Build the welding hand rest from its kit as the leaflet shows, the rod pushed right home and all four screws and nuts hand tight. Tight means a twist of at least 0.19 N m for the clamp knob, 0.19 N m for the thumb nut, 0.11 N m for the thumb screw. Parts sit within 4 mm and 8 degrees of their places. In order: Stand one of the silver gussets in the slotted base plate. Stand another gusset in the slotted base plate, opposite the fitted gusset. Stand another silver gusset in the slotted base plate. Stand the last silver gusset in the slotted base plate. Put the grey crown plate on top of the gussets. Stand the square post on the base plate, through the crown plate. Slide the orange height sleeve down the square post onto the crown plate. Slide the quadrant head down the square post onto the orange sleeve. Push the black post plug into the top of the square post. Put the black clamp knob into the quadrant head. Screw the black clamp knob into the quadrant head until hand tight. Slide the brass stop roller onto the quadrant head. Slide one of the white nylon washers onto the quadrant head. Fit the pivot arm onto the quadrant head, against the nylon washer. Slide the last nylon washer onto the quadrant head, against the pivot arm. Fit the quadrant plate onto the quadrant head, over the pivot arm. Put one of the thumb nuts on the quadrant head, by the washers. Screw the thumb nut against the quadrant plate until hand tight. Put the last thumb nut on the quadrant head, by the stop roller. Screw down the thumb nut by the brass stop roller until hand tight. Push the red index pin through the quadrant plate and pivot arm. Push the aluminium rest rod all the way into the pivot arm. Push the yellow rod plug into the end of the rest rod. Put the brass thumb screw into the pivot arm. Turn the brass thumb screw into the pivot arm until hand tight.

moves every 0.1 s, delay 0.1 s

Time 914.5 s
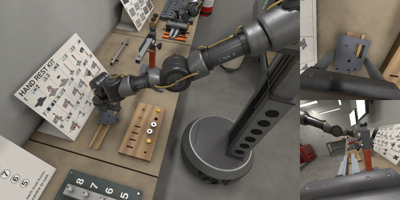C550 R525636467467500405405499533010e593601567 L451691385500600500596500472092e521610373

hold
L500499500500500500492
hold
hold
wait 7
L500493500
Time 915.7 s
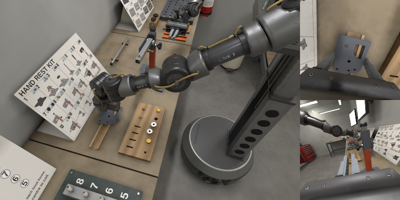C550 R525636467467500405405499533010e593601567 L451691385500600500596500472084e521610373

L500487500
L501482500
L502482500500500501500
L500483496499499506500
L499485491497498510500
